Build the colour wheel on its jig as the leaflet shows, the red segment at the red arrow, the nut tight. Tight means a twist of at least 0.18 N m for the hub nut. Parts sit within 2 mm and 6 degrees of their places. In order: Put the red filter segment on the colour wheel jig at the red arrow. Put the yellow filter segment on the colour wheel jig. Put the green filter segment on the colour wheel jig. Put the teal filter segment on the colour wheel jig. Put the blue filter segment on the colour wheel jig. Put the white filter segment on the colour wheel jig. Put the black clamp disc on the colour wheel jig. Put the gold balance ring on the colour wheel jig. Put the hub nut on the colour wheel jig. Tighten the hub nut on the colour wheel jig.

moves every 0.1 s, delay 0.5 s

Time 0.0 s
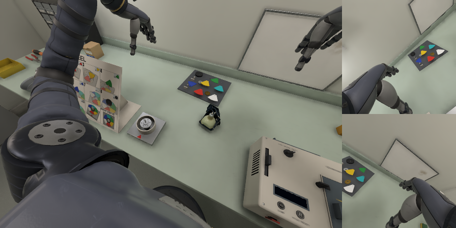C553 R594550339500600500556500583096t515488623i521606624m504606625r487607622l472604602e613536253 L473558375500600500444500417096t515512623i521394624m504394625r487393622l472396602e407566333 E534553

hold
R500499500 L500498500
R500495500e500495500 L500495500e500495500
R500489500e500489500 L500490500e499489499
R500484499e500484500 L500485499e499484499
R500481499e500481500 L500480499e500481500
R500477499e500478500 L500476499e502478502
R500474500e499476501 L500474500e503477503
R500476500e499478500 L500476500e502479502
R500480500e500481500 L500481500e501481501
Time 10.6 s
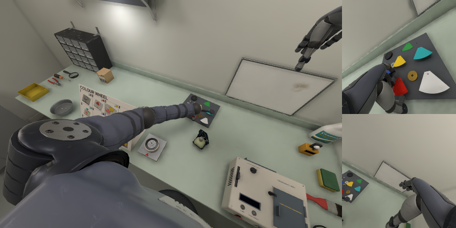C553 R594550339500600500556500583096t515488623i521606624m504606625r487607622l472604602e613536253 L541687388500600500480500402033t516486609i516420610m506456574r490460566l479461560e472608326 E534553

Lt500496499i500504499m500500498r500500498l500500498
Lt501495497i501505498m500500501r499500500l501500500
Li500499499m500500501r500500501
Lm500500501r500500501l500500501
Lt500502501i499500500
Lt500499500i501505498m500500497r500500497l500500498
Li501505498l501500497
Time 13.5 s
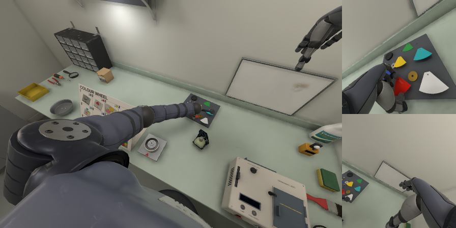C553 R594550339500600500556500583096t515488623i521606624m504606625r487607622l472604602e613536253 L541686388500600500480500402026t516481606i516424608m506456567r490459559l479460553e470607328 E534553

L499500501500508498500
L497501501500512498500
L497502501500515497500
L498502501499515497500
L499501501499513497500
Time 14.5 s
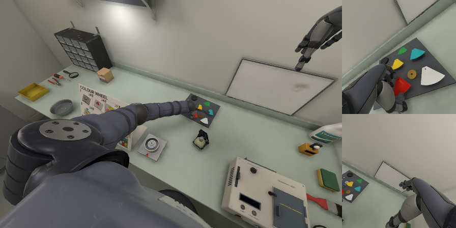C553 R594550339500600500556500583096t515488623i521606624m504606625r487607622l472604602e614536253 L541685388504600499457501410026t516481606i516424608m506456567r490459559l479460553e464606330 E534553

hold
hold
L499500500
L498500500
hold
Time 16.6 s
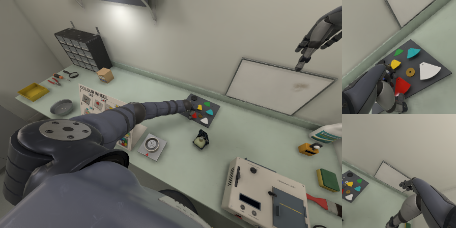C553 R594550339500600500556500583096t515488623i521606624m504606625r487607622l472604602e613536253 L540687389507600498447502415028t516483607i516423608m506456567r490459559l479460553e462606330 E534553

L500500500500499500500m500500503r500500502
L501500500500494501500r500500502
L502500499500487502500l500501501
L503500498500484503500r500500502
L504500498501484503500r499499502l501501502
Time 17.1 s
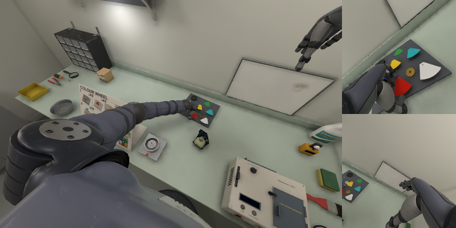C553 R594550339500600500556500583096t515488623i521606624m504606625r487607622l472604602e613536253 L540687388507600498447502415033t515486609i515420610m506456571r491460562l479460556e462606330 E534553

L503500499501484504500
L503500499501485503500
L502499499501490502500
hold
hold
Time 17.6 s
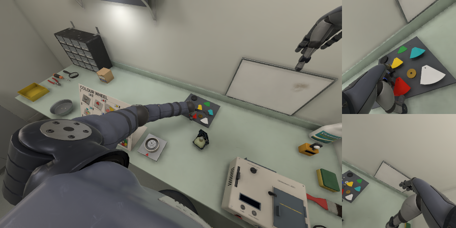C553 R594550339500600500556500583096t515488623i521606624m504606625r487607622l472604602e613536253 L540687388504600499463501407033t515486609i515420610m506457574r491461565l478460559e465607329 E534553

hold
hold
L500500500
hold
L500500500503499498500
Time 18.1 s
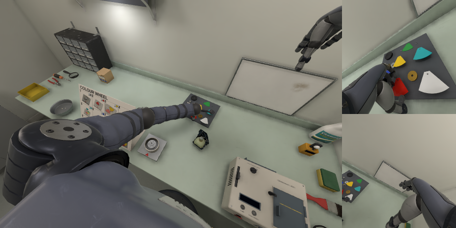C553 R594550339500600500556500583096t515488623i521606624m504606625r487607622l472604602e613536253 L541687388500600501480501402033t515486609i515420610m506456574r490460566l479461560e471608326 E534553

L499501499505498496500e492502499
L499501498507498495500
L499501499507499496500
L500501498504499497500
hold
L500500500500500500500
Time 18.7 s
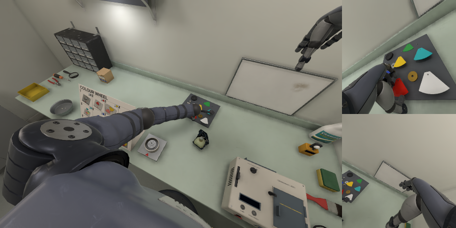C553 R594550339500600500556500583096t515488623i521606624m504606625r487607622l472604602e613536253 L541687388502600504481504402033t515486609i515420610m506456574r490460566l479461560e471609326 E534553

L500500500
hold
hold
hold
hold
L500499500
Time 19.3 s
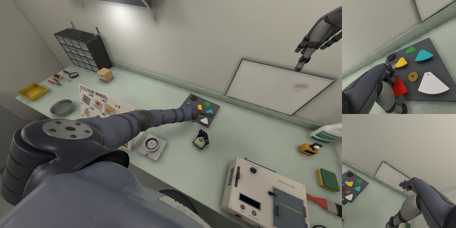C553 R594550339500600500556500583096t515488623i521606624m504606625r487607622l472604602e613536253 L541688388507599511483512402033t515486609i515420610m506456574r490460566l479461560e467611325 E534553

Lt500499499i500501500
Lt500497499i500503499m500500499r500500499l500500499
Lt501497498i501503498m500500501r500499500
Lt501496498i501504498
Li501504499m500500501
Lt500501500i500505500
Lt500497499i500502499m500500499r500500499
Lt500496499i500503499m500500497r500500497l500500498
L500501499t500495499
Li501504499m500500497r500500497l501500497
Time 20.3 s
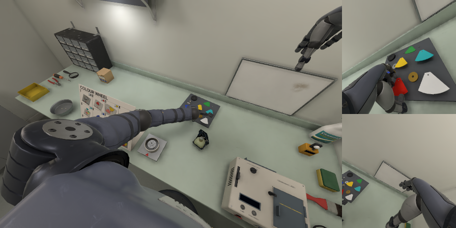C553 R594550339500600500556500583096t515488623i521606624m504606625r487607622l472604602e613536253 L541687388507599511483512402028t516483607i516423608m506457574r490460566l479461559e467611325 E534553

Lt500496499m500500497r500500497
Lm500500497l501499498
Lm500500497r500500497l500499498
hold
Lm500500498r500499498l500499498
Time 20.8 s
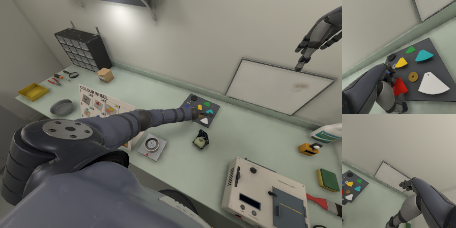C553 R594550339500600500556500583096t515488623i521606624m504606625r487607622l472604602e613536253 L541687388507599511483512402027t516482607i516423608m506456572r490459564l478461558e467611325 E534553

L500500500
L500499500
L500498500
L500496500
L499495501
L499494501
L500495500
hold
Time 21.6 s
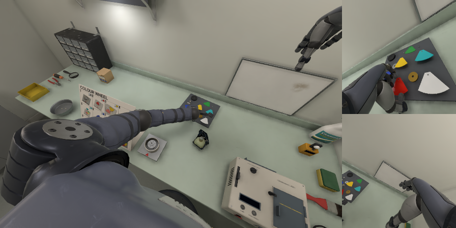C553 R594550339500600500556500583096t515488623i521606624m504606625r487607622l472604602e613536253 L542687388507599511483512402027t516482607i516423608m506456567r490459559l478459553e467611325 E534553

hold
hold
L500489498t500495499i501506498m500499499r500499499
L498476496i501507498m500499498r500499498l500500499
L492464493m500500497
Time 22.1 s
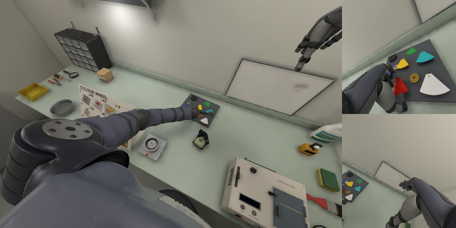C553 R594550339500600500556500583096t515488623i521606624m504606625r487607622l472604602e613536253 L541685388507599511483512402027t516482607i516423608m506456567r490459559l478459553e466610326 E534553

L485458489500499501500m500500497r500499498l500500498e469490511
L477460482e463489509
L470466475499499501500e458491505
L465476469e456494499
L463484466499499500500e457495496
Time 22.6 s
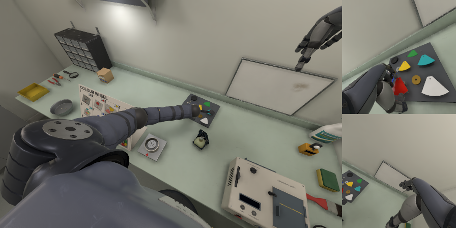C553 R594550339500600500556500583096t515488623i521606624m504606625r487607622l472604602e613536253 L541678387507599511483512402028t516482607i516423608m506455566r490458558l478459553e463609327 E534553

L461491464499499501500
L460496464499499501500
L460499465499499501500
L460501466499499501500
L458501465499499501500e462485489
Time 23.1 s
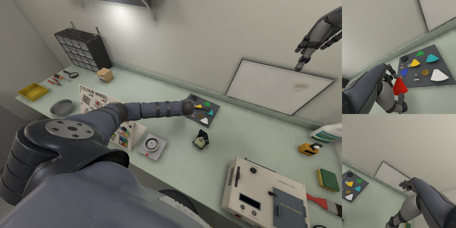C553 R594550339500600500556500583096t515488623i521606624m504606625r487607622l472604602e613536253 L526660374506599511485512402028t516482607i516423608m506456563r490457557l478459551e443605330 E534553

L457501464e463481489
L458500464499499501500e465481488
L460501463e468481487
L460503463499499501500e471480487
L461504464e473479488
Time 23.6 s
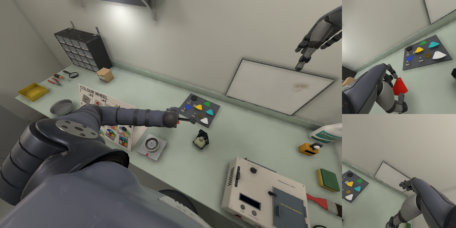C553 R594550339500600500556500583096t515488623i521606624m504606625r487607622l472604602e613536253 L505658356505599511487511402028t516482607i516423608m506456563r490457557l478459551e421602324 E534553

L462507467499499501500e477479489
L464510469
L469514474
L476517479500499500500
L485520486
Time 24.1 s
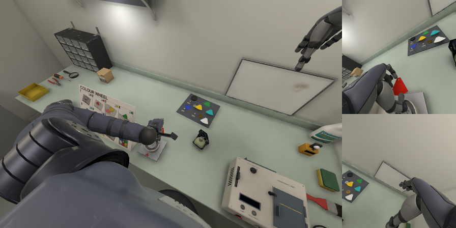C553 R594550339500600500556500583096t515488623i521606624m504606625r487607622l472604602e613536253 L485659338504599510488510401028t516482607i516423608m506456563r490457557l478459551e403592318 E534553

L491520492
L496515497499500501500
L499509499
hold
hold
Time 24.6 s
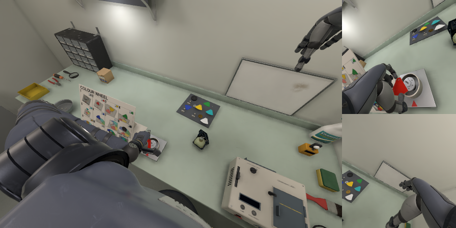C553 R594550339500600500556500583096t515488623i521606624m504606625r487607622l472604602e614536253 L467666322503600509489510401028t516482607i516423608m506456563r490457557l478459551e393584312 E534553

hold
L503501500501500500500
L505503501501501501500
L504508500
L502513500
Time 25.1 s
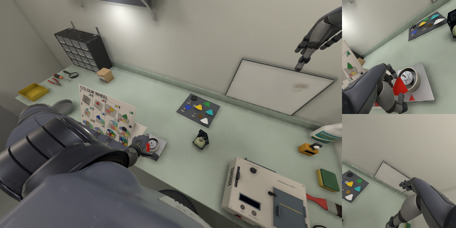C553 R594550339500600500556500583096t515488623i521606624m504606625r487607622l472604602e613536253 L465672321502600509489509401028t516482607i516423608m506456563r490457557l478459551e393586311 E534553

L500516499
L500515499
L500509499
hold
hold
L500500500
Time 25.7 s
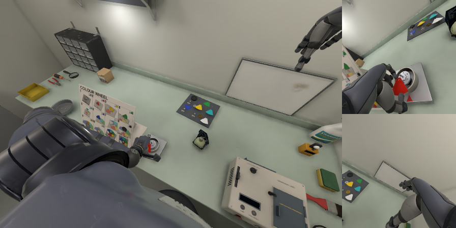C553 R594550339500600500556500583096t515488623i521606624m504606625r487607622l472604602e613536253 L467675321501600509488509401028t516482607i516423608m506456563r490457557l478459551e395590310 E534553

hold
hold
L501500500500500499500
hold
hold
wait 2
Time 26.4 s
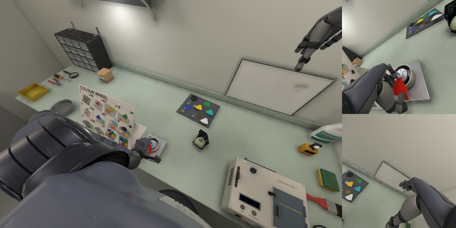C553 R594550339500600500556500583096t515488623i521606624m504606625r487607622l472604602e613536253 L467679321501600509488509401028t516482607i516423608m506456563r490457557l478459551e396592309 E534553

L500501500
hold
L500501499
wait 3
L501499500500499500500
L501499499500498500500
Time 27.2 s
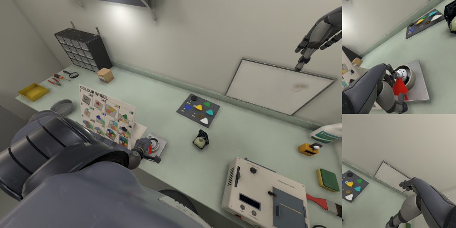C553 R594550339500600500556500583096t515488623i521606624m504606625r487607622l472604602e613536253 L467680321502600509488510401028t516482607i516423608m506456563r490457557l478459551e396592309 E534553

L501500499
L500502500
hold
hold
hold
hold
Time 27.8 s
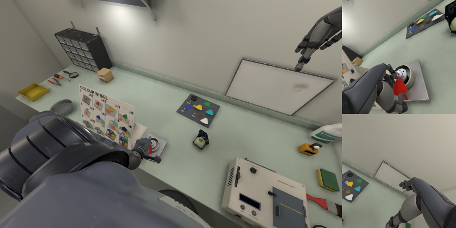C553 R594550339500600500556500583096t515488623i521606624m504606625r487607622l472604602e613536253 L467680321502600509490510401028t516482607i516423608m506456563r490457557l478459551e396593309 E534553

hold
Lt500497499i501503499
Lt500501500i500501500
Lt500502500i500498500
hold
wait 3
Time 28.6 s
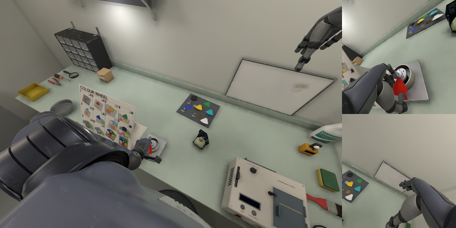C553 R594550339500600500556500583096t515488623i521606624m504606625r487607622l472604602e614536253 L467680321502600509490510401028t516482607i516423608m506456563r490457557l478459551e396593308 E534553

Lm500500502r500501502l500501501
L500498500m500501506l500501503
L500496500
L500494500m500500506r500500502
L500494500m500500505r500503504l501502503
L500495499498500500500m500500504r500503504l501502503
L498497496495500500500m500500503r500502504l501502503
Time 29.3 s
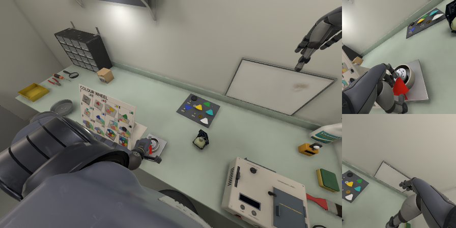C553 R594550339500600500556500583096t515488623i521606624m504606625r487607622l472604602e613536253 L467680321502600509490509401030t516484607i516422608m506456564r490458557l478459552e396593308 E534553

L497499494494500501500l501500502
L496500492493500502500m500500501r500500502
L496500492493500501500l500499501
L496500493493500501500r500499502l500500501e499492506
L496502495494500501500l500500501
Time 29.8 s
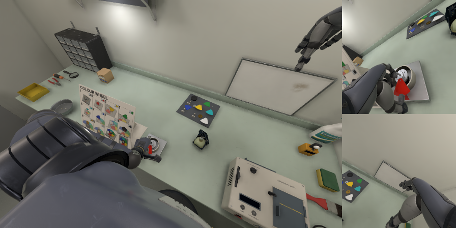C553 R594550339500600500556500583096t515488623i521606624m504606625r487607622l472604602e613536253 L467677320502600507490507401030t516484607i516422608m506457573r490461562l479462556e395592309 E534553

L498504498l500500501
L500505499
L500504499l500499501
L500503499
L500502499
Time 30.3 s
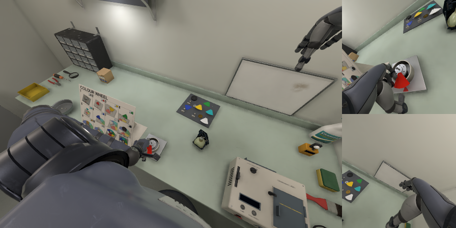C553 R594550339500600500556500583096t515488623i521606624m504606625r487607622l472604602e614536253 L465677316500600495490495401030t516484607i516422608m506457574r490460565l479462558e394588311 E534553

hold
L500501500
Li499500500
hold
L500500499
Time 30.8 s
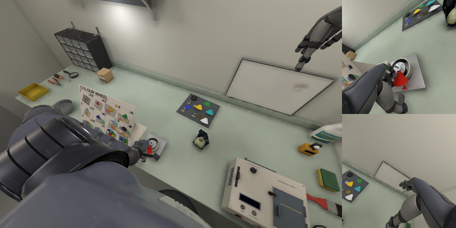C553 R594550339500600500556500583096t515488623i521606624m504606625r487607622l472604602e613536253 L465679316500600493490493401030t516484607i516422608m506457574r490460566l479461560e395588311 E534553

L500498500
L500496500
L500494501
L500493500
L500494500
L500496500
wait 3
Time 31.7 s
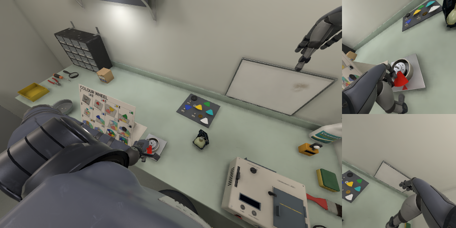C553 R594550339500600500556500583096t515488623i521606624m504606625r487607622l472604602e613536253 L465678315500600493490493401030t516484607i516422607m506457574r490460566l479461560e394588311 E534553

L500489500
L502476502
L507462506501501500500
L512454510501502500500
L517455517501502500500
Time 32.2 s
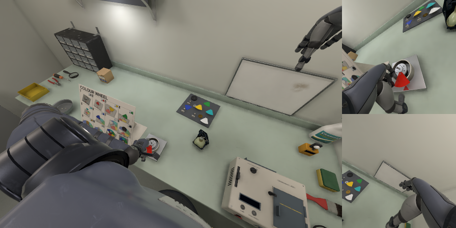C553 R594550339500600500556500583096t515488623i521606624m504606625r487607622l472604602e613536253 L465676316500600493490493401030t516484607i516422607m506457574r490460566l479461560e394587311 E534553

L522460523501502500500
L526463527501503500500
L528465529501503500500
L529466530501502500500e516505516
L530466531501502500500
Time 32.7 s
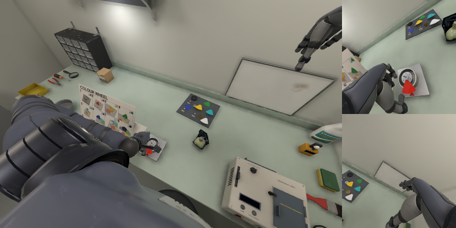C553 R594550339500600500556500583096t515488623i521606624m504606625r487607622l472604602e614536253 L467662318500600494489494401030t516484607i516422607m506457574r490460566l479461560e393580314 E534553

L530466532501503499500
L530467532501503499500
L529466532502502500500
L527466531502502500500
L526467529502503500500
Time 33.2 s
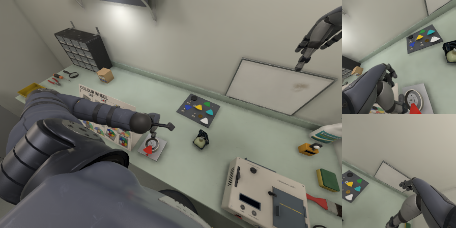C553 R594550339500600500556500583096t515488623i521606624m504606625r487607622l472604602e614536253 L482640334499600496484496401030t516484607i516422607m506457574r490460566l479461560e398579321 E534553

L525469528
L523472525501502499500
L521476522501502499500
L517481518
L512485513501501500500e515495509
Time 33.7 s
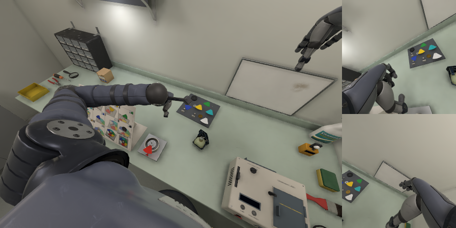C553 R594550339500600500556500583096t515488623i521606624m504606625r487607622l472604602e613536253 L498622351500600499480498402030t516484607i516422607m506457574r490460566l479461560e411583330 E534553

L508490509
L505494506
hold
hold
hold
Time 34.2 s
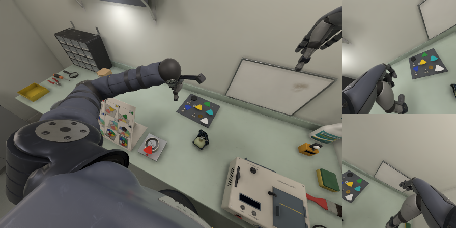C553 R594550339500600500556500583096t515488623i521606624m504606625r487607622l472604602e613536253 L509609363500600500476500403030t516484607i516422607m506457574r490460566l479461560e424584337 E534553

Rm500499500
Ri498500500m500485500r500492501l500499501
Ri496500500m500453485r500462496l502480507
Ri495500500m501444465r502437471l505448499
Ri496500500m502456453r502445450l507437472
Rm502481463r502471450l505456452
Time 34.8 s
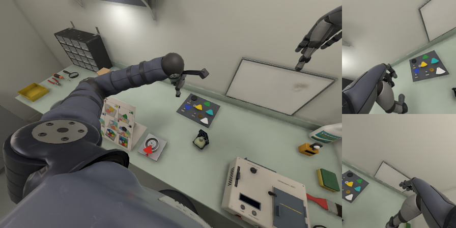C553 R594550339500600500556500583096t515488623i521606624m504606625r487607622l472604602e613536253 L511607365500600500476500403030t516484607i516422607m506457574r490460566l479461560e427582339 E534553

Rr501494474l502485459
Rm501499494l500500480
Rr501500498
Rm500500499l501500498
R499501500500500501500r500500498
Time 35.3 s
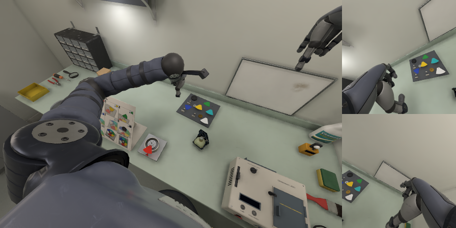C553 R594550339500600500556500583074t515488623i516605624m505549594r489546596l476554602e613536253 L511607365500600500476500403030t516484607i516422607m506457574r490460566l479461560e427582339 E534553

R497503501501500503500r500500498
R496505503502499505500e503503497
R494507504503499507500e504503496
R492509505504499509500e504503496
R489510506504499511500e505506494
R487511506505499514500e506508494
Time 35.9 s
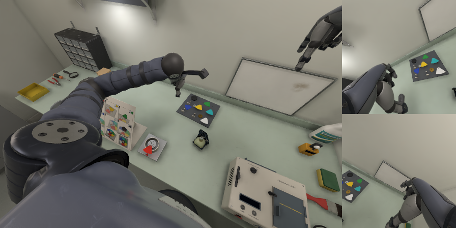C553 R594550339500600500556500583072t515488623i515605624m506544575r490540568l479539560e613536253 L511607365500600500476500403030t516484607i516422607m506457574r490460566l479461560e427582339 E534553

R485512506505500516500e507509492
R484513506506501519500e507511493
R482511506506501522500e508511490
R481509505506502525500e508511490
R480507504506503527500e508514490
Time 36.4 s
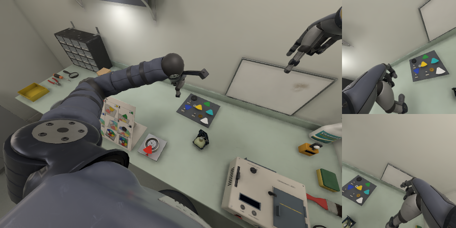C553 R590554342485599506554503584072t515488623i515605624m506544574r490540567l479539560e615538251 L511607365500600500476500403030t516484607i516422607m506457574r490460566l479461560e427582339 E534553

R481505504505504530500e509513486
R482503503505506533500e509514486
R486499502504508535500e509514484
R490496502503509538500e509516483
R497493502502511540500e509516482
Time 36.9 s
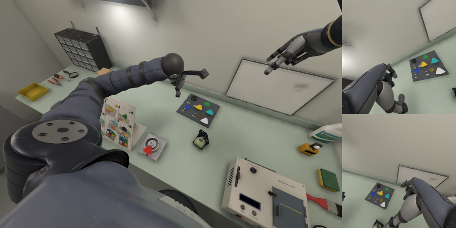C553 R579560346451586516552514584072t515488623i515605624m506544574r490540567l479539560e619544247 L511607365500600500476500403030t516484607i516422607m506457574r490460566l479461560e427582339 E534553

R504490502501513542500e508515481
R513492501500515544500e508516479
R523492501499517546500e507516479
R535495501498519548500e507515476
R546499500497521550500e506513476
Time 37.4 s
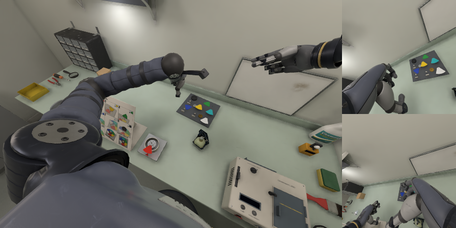C553 R569559348416547528547535581072t515488623i515605624m506544574r490540567l479539560e624551239 L511607365500600500476500403030t516484607i516422607m506457574r490460566l479461560e427582339 E534553

R558506498496524552500
R570513495496527555500
R581520490496530558500
R589528484497532562500e503505479
R591532478501532563500e502504483
